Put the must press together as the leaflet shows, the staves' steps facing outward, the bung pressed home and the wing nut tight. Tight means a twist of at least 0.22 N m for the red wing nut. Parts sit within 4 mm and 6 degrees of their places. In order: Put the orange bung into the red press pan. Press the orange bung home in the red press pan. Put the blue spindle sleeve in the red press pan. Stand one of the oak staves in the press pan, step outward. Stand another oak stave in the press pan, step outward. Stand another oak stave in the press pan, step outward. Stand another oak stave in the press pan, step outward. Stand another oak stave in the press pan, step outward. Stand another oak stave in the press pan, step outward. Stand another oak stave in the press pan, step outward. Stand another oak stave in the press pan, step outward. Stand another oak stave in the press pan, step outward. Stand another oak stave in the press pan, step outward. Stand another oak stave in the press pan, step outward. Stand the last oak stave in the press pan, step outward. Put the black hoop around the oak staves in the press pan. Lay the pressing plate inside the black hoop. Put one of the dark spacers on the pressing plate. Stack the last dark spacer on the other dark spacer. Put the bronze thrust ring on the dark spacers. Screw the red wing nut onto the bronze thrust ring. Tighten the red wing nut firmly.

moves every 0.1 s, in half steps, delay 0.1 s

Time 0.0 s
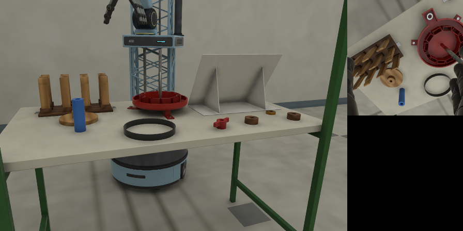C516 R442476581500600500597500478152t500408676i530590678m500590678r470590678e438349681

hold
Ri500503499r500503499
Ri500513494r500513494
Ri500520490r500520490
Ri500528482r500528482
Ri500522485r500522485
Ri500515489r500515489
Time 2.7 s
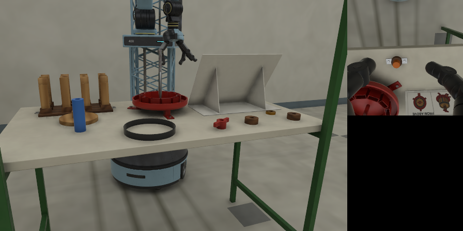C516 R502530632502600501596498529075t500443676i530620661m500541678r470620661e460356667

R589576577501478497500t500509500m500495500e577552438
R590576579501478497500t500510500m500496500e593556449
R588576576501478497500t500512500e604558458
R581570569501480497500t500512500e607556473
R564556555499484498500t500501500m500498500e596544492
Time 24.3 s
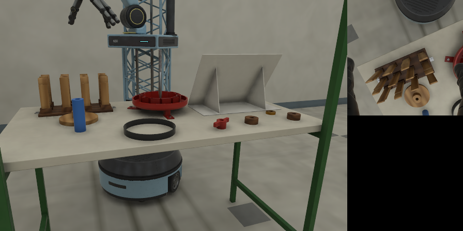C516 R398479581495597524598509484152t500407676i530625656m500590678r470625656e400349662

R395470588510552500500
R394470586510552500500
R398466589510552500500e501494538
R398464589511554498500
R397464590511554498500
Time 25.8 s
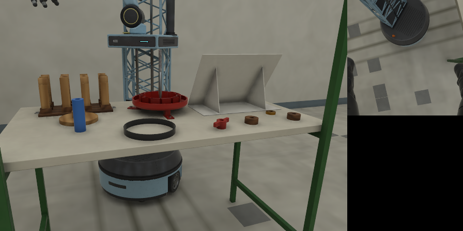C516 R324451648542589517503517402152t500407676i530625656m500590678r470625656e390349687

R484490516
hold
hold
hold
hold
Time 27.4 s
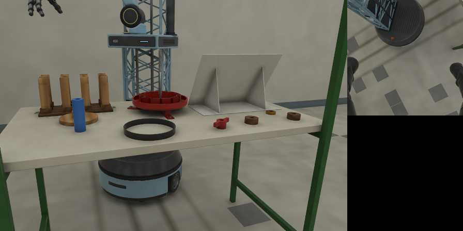C516 R320465660543590508478518404143t500415677i530625656m500582678r470625656e387350691

R510624554500532514500t500507499m500489499e485508525
R510624551503532515500t500506499m500489500e478512525
R513624551503532515500t500506499m500490500
R515622550505532514500t500507500m500489501
R517624549505532514500t500508500m500489500
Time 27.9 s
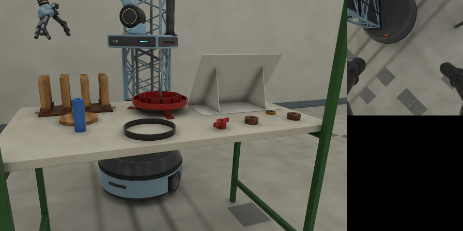C516 R322496673534594498450516415115t500426676i530625656m500565678r470625656e381353696

R518624548505530514500t500509500m500488500
R520624547505530511500t500509500m500488500
R522624546505530511500t500509500m500488500
R523624545507530510500t500509500m500489500
R526624542508530512500t500509500m500489500
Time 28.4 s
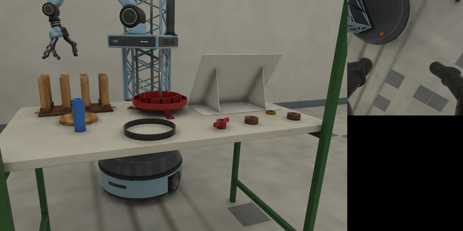C516 R326528685524597494428514432087t500438676i530625656m500548678r470625656e366362700

R528624541507530510500t500510500m500488500
R530626540508528509500t500510500m500495500
R533624541508528509500t500510500m500495500
R538624537507528507500t500511500m500497500
R539624536507530507500t500511500
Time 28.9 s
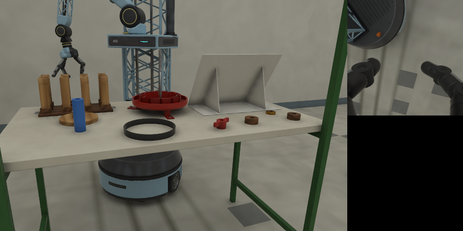C516 R332560695516598494412512454061t500451676i530625656m500536678r470625656e346379704

R541624535509528506500t500512500
R543622531508528504500t500504499i500498502m500492498r500498502
R546618529508526504500t500501500i500500501m500499500r500500501
R549616529507526503500t500502500m500501500
R548614525507524503500t500503500m500499500
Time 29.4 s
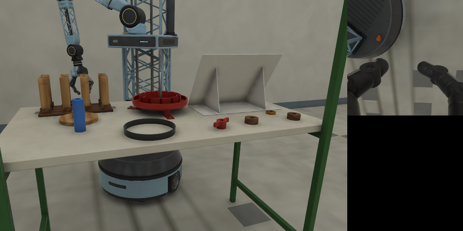C516 R343591704512599497403511478044t500462676i530625657m500529677r470625657e326407711

R552614523505524504500t500501500m500502500
R555614521504524502500t500503500
R558612518504520502500t500502500
R555608516504516502500
R549598512503512501500
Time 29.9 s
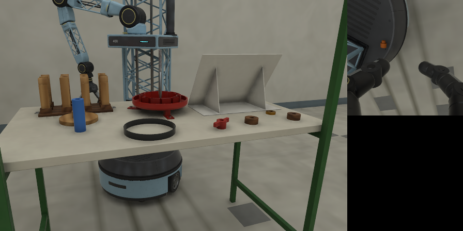C516 R356620710510599498401510499044t500464676i530623658m500532678r470623658e316440723

R543586510503508501500
R541580506501506502500
R539576505
R538576506500502500500
R537576504
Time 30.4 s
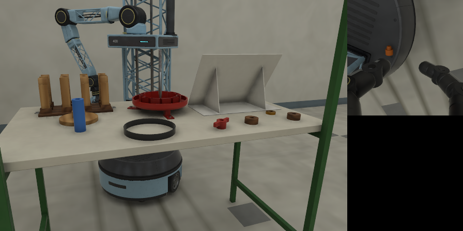C516 R367642713510600499401510506044t500465676i530623658m500532678r470623658e316468730

R536572502
R531560503
R520538501
R508516502
hold
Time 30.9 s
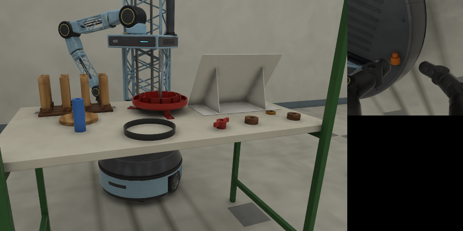C516 R375658714511599499401511507044t500465676i530623658m500532678r470623658e318486732

R500500500
hold
Rt500499501m500501501
Rt500489504m500512504
Rt500469506m500528505
Rt500455503m500545502
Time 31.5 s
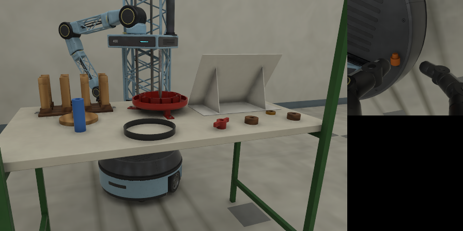C516 R375659714510599499401510507048t500463677i530623658m500535679r470623658e318487732

Rt500455498m500545497
Rt500467494m500532495
hold
Rt500490496m500506498
hold
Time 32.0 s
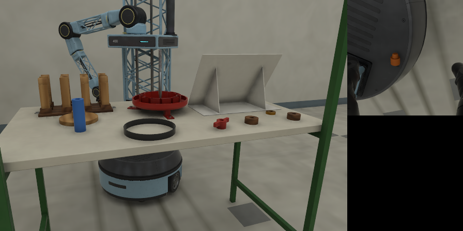C516 R375659714510599499401510507152t500412678i530623658m500588679r470623658e318487732

R501502502t500500499m500499499
R506508505499500503500t500505500m500495500
R508514509501500504500t500508500m500491500
R512518511501500504500t500510500m500490500
R510518510502498506500t500510499m500490499
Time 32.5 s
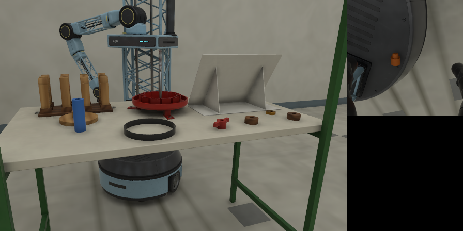C516 R376660715509600499401509506148t500413677i530623658m500585679r470623658e319489734

R511518509t500509499m500490499e516526523
R511518509499498506500t500507500m500489500e517526525
R510518510499498506500t500506500m500489500e516524523
R512518511501498504500t500506500m500489500
R510518510501500504500t500507499m500489500
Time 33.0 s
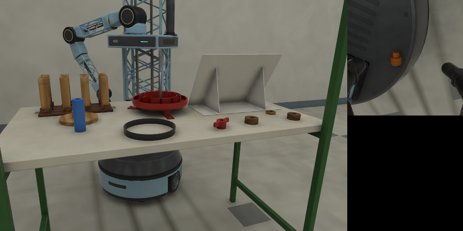C516 R378665718505600499400505505119t500425676i530623658m500568678r470623658e323495739

R510518510502500506500t500508499m500489500
R510518510500498507500t500508499m500488500
R510516508t500509500m500488500
R506510505t500509500m500488494
Rt500509500m500488489
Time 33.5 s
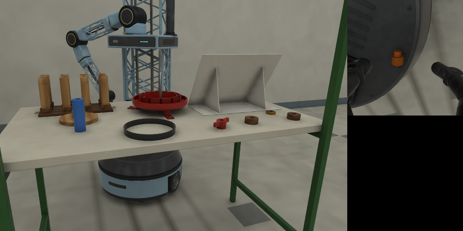C516 R381669720500600500400500504092t500436676i530623658m500551678r470623658e326501742

Rt500509500m500489485
Rt500509500m500496492
Rt500510498m500496493
Rt500511493m500497496
Rt500512488
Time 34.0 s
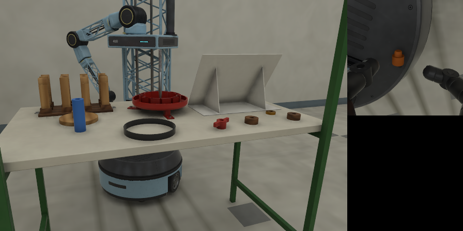C516 R381670720500600500400500504065t500448675i530623658m500536664r470623658e326501743

R499500503t500511484
Rt500508492m500498499
Rt500497502m500500499
Rt500498501m500501500
Rt500501496m500501500
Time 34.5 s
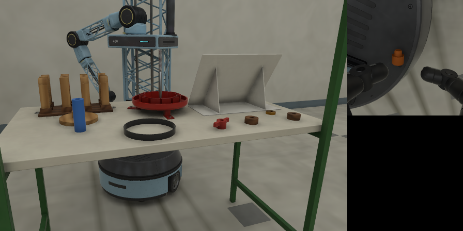C516 R381670721500600500400500504046t500463662i530623658m500533660r470623658e326501743

Rt500502499i500501499m500497500r500501499
R504508502t500501498m500498500
R506518505t500504498m500496500
R508528509
R508530509t500504498i500502498r500502498
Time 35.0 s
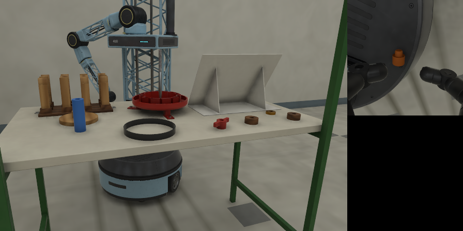C516 R381671721500600500400500504044t500463660i530623659m500531660r470623659e327503743

R508528509
R508528509t500502500
R510528510t500504499i500500499m500496499r500500499
R510528510t500501500i500503497m500500501r500503497
R509520506t500501500i500505496r500505496
